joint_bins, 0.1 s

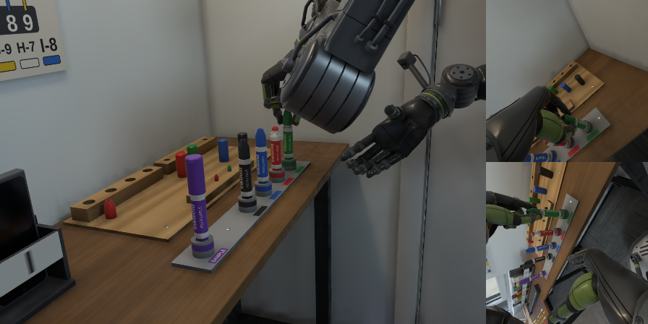R joints -22 11 -36 110 49 -37 76, 233 113 840, -6 100 8, 61 10 -79, 96, tips 15 -12 123, 21 106 124, 4 106 125, -13 107 122, -28 104 102. L joints 20 25 -50 119 -2 -96 65, 411 112 852, 0 0 -100, -97 -23 0, 7, tips 15 -31 125, 15 -62 126, 6 -43 74, -10 -40 66, -21 -39 59. Torso joints 477. Camera -161 775 1045, 70 -65 -30, -70 -71 -6

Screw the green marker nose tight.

128 128 128 128 128 128 128 255 128 128 128 128 128 128 128 128 128 128 128 128 128 128 128 128 128 128 128 128 128 128 0 128 127 127 128 130 127 128 128 128 128 128 128 128 128 128 128
